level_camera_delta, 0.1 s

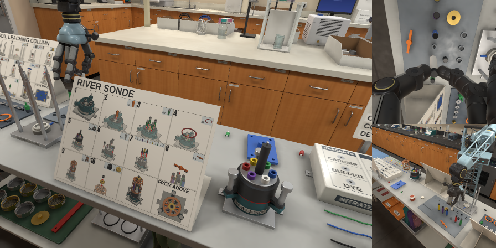R -406 286 866, 0 100 0, -36 0 -93, 8, tips 0 -17 175, 30 103 174, 0 15 177, -30 95 177. Base. Camera 480, 3 51 86, 100 -6 0

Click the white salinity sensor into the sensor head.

R506500498500500500492t500522489i500505496m500466481r500501499 B500500500
